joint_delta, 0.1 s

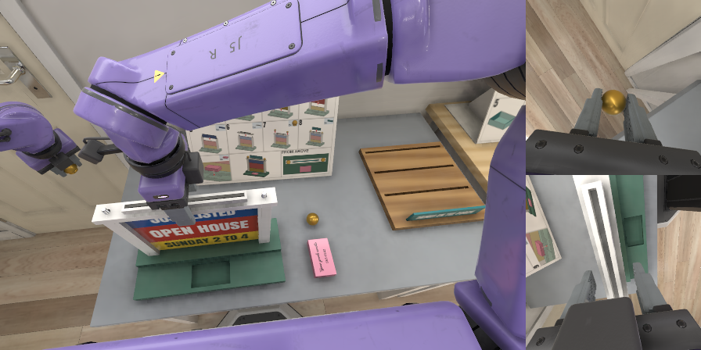R joints 146 -3 67 99 125 80 -36, 324 105 1016, 0 0 -100, -100 -1 0, 54. L joints 145 48 9 99 -69 -57 -86, 545 469 873, 26 29 -92, 73 -68 0, 32. Torso joints 680. Base. Head -6 56. Camera 121 -7 1384, 56 -6 -83, -10 -99 0

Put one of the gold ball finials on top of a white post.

R517521505484498548452500 L501500500501500500501468 B500500500
